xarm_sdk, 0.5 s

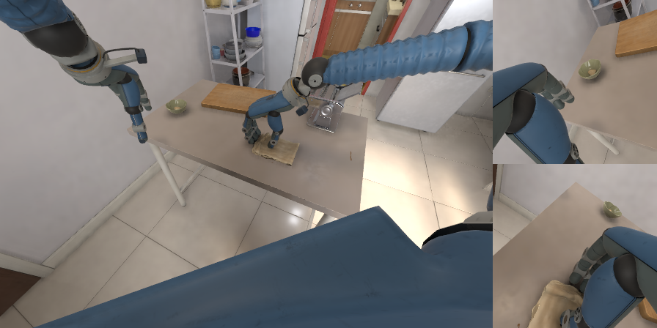R 614 -268 30, -1 -1 -100, 71 71 -2, 54, tips 26 35 198, 37 118 201, 7 111 200, -22 112 194. L 697 136 167, 0 0 -100, -100 0 0, 154, tips 26 17 196, 37 -167 198, 7 -168 200, -22 -169 194. Camera 94 -28 523, 63 -21 -75, -32 -95 0
right.set_servo_cartesian([614.2, -267.8, 30.5, -179.1, 0.0, 135.0])
right.set_gripper_position(298)
right.move_thumb(26.4, 35.1, 198.0)
right.move_index(36.8, 118.2, 200.6)
right.move_middle(7.0, 111.4, 199.8)
right.move_ring(-22.1, 111.5, 193.7)
left.set_servo_cartesian([697.3, 135.8, 166.8, 179.9, 0.1, -90.0])
left.set_gripper_position(850)
left.move_thumb(26.4, 17.3, 196.4)
left.move_index(37.1, -167.1, 198.5)
left.move_middle(7.1, -167.7, 199.6)
left.move_ring(-22.1, -168.5, 193.7)

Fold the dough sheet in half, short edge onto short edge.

right.set_servo_cartesian([615.5, -266.9, 29.1, -178.7, 0.1, 135.0])
right.move_thumb(25.7, 33.8, 198.2)
right.move_index(36.8, 113.2, 199.6)
right.move_middle(7.1, 113.1, 199.7)
right.move_ring(-22.1, 113.7, 193.6)
left.set_servo_cartesian([697.1, 135.2, 166.9, 179.9, 0.1, -90.0])
